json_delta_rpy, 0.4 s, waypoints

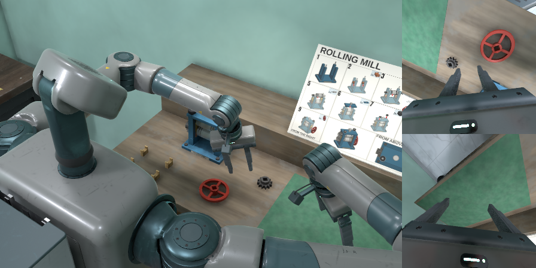R 506 -405 118, 25 -23 -94, 67 74 0, 120. L 601 -70 68, 25 -12 -96, -50 83 -23, 52. Base. Camera -285 -490 1008, 65 42 -64, 55 -84 1

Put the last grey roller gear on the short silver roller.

{"left": {"position": {"x": 25.8, "y": -82.0, "z": -5.1}, "rotation": {"roll": 16.8, "pitch": -2.8, "yaw": -9.8}}, "base": {"forward": -0.1, "left": 0.0, "turn_left": 0.0}}
